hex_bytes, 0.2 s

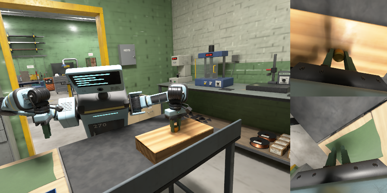R -522 322 740, 0 100 0, 29 0 -96, 16. L 142 374 818, -2 100 4, -88 0 -47, 32. Base. Camera 463, -2 21 98, 100 8 0

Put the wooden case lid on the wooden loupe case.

800800800800800800DB57F17F682D7FB84D804D26800800800
